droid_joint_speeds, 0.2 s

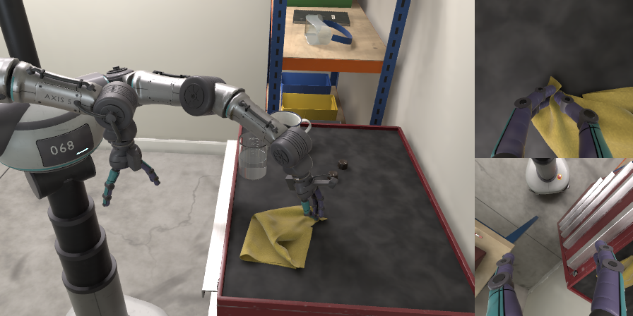R joints 141 -8 48 76 -24 -73 -38, 324 32 1090, 0 0 -100, 0 100 0, 83, tips 0 -50 96, 8 49 97, -8 49 97. L joints 107 22 16 36 -35 -53 104, 510 348 973, 32 22 -92, 31 -94 -12, 0, tips 0 6 97, 8 -3 98, -8 -8 97. Torso joints 350. Camera 891 -209 1573, -62 54 -57, 65 76 1

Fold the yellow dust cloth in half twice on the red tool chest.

[-0.01, 0.00, 0.00, -0.01, 0.00, 0.00, 0.00, 0.00, 0.000, 0.000, 0.000, 0.000, 0.000, 0.000, 0.000, 0.000, 0.000, -0.01, 0.00, 0.00, -0.02, 0.00, -0.01, -0.01, 1.00, 0.000, 0.002, -0.002, 0.000, 0.004, 0.001, 0.000, 0.017, 0.001, 0.000]
